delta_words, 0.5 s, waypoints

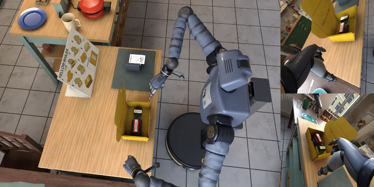R 66 1272 606, -19 97 -18, -69 -26 -68, 72, tips 15 -12 123, 15 105 124, 6 43 74, -10 40 66, -21 39 59. L -66 1302 166, 0 100 0, 57 0 -82, 72, tips 15 12 123, 15 -106 124, 6 -44 75, -10 -40 66, -21 -39 60. Base. Camera 2304, -2 90 43, 100 3 0

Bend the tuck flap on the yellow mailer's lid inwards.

R left 62 up 16 away 10 tipnear 8 ccw 3 tipleft 7 close 27t500520502i500481502m500500500l500500500 L left 18 up 53 away 58 tipaway 6 ccw 14 tipleft 8t500500500i500500500m500500500r500500500l500500500 B500500500
